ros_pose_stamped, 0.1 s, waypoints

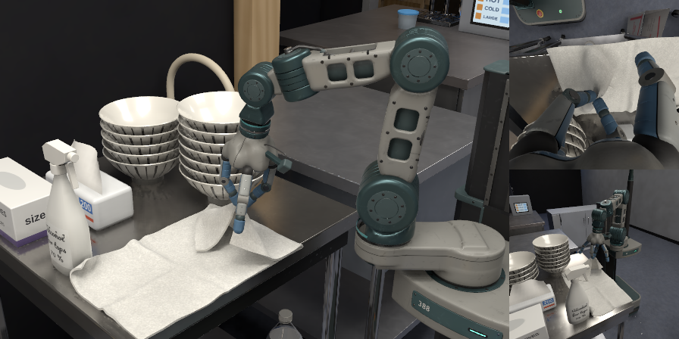R 290 -391 963, 0 -17 -98, 65 -75 14, 0, tips 0 -8 159, 98 0 155, 0 11 159, -98 0 156. Camera 1116 430 1583, -65 -62 -43, -69 72 1
pose: {position: {x: 0.2899, y: -0.3912, z: 0.9627}, orientation: {x: 0.935, y: 0.343, z: -0.028, w: 0.083}}
gripper: {position: 0.0000}
thumb: {thumb_x: 0.0000, thumb_y: -0.0079, thumb_z: 0.1587}
index: {index_x: 0.0975, index_y: 0.0000, index_z: 0.1554}
middle: {middle_x: 0.0000, middle_y: 0.0106, middle_z: 0.1592}
ring: {ring_x: -0.0979, ring_y: 0.0000, ring_z: 0.1560}

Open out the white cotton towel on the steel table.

pose: {position: {x: 0.2592, y: -0.3880, z: 0.9790}, orientation: {x: 0.965, y: 0.234, z: -0.027, w: 0.115}}
thumb: {thumb_x: 0.0000, thumb_y: 0.0224, thumb_z: 0.1363}
index: {index_x: 0.0981, index_y: 0.0000, index_z: 0.1551}
middle: {middle_x: 0.0000, middle_y: -0.0343, middle_z: 0.1217}
ring: {ring_x: -0.0977, ring_y: 0.0000, ring_z: 0.1561}
